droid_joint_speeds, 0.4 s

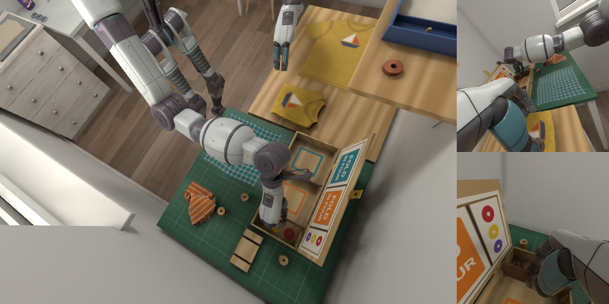R joints 53 15 -14 71 -16 -85 92, 895 -377 870, 35 5 -94, 16 -99 1, 0, tips 22 48 153, 31 68 154, 5 69 154. L joints 51 46 -40 125 64 -70 -3, 564 82 1003, 4 -8 -100, -50 86 -9, 56, tips 21 -20 153, 30 -96 155, 6 -96 154. Torso joints 525. Base. Camera 878 -437 1666, -34 16 -93, 76 62 -17

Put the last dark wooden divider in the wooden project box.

[-0.02, 0.01, -0.04, -0.08, 0.01, 0.08, 0.06, 1.00, 0.000, 0.000, 0.000, 0.000, 0.000, 0.000, 0.000, 0.000, 0.000, 0.00, 0.00, 0.00, 0.00, 0.00, 0.00, 0.00, 0.53, 0.000, 0.000, 0.000, 0.000, 0.000, 0.000, 0.000, 0.000, 0.000, 0.001, 0.000, 0.000, 0.000]
